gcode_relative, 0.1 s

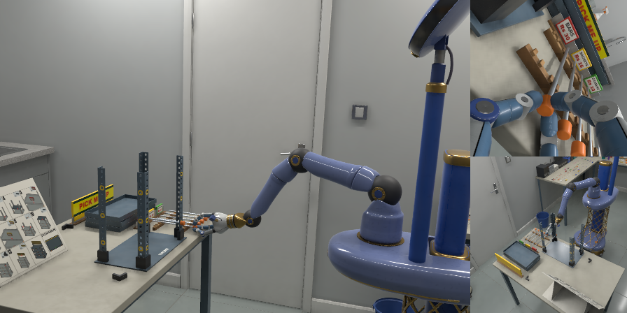R 808 -118 24, 96 3 -27, 16 -86 48, 12, tips 0 -16 146, 10 5 146, -12 8 146. Base. Camera 7 1725 738, 32 -93 -20, -94 -33 3

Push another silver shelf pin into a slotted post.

G91 G1 X-0.2 Y0.3 Z2.7 A0.0 B-0.6 C0.0 S21.2
M100 (thumb) 0.0 -2.4 2.1
M100 (index) 2.3 1.5 3.7
M100 (middle) -2.5 1.3 3.6
